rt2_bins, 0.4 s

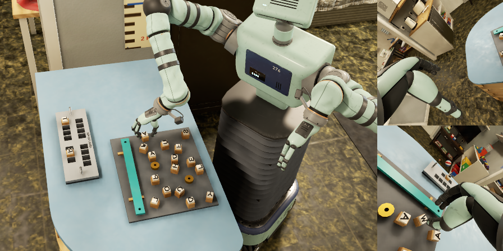R 540 -195 107, 1 0 -100, 75 -66 1, 30, tips 13 18 104, 18 60 105, 3 61 105. L 484 284 336, 0 0 -100, -100 0 0, 81, tips 13 10 103, 18 -89 104, 3 -90 105. Base. Camera 1359 541 1308, -57 -39 -72, -63 77 8

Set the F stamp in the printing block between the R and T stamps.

0 85 170 128 128 128 118 162 128 128 128 128 128 128 128 128 128 128 128 128 128 128 128 0 128 128 128 128 128 128 128 128 128 128 128 128
